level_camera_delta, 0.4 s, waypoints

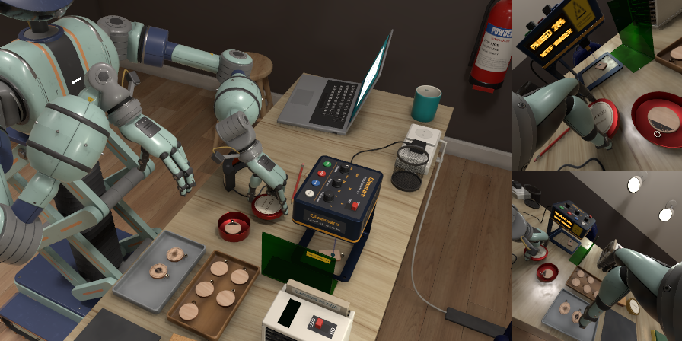R -178 615 735, 0 100 0, 89 0 -45, 96, tips 15 -12 123, 21 106 124, 4 106 125, -13 107 122. L 36 829 877, 0 100 0, -89 0 45, 57, tips 15 3 125, 15 -94 127, 7 -44 65, -10 -42 58. Camera 862, 0 63 77, 100 0 0

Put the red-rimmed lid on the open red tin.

R500500500500500500500 L447477462496500494485t500488501i500512502m500499497r500499499
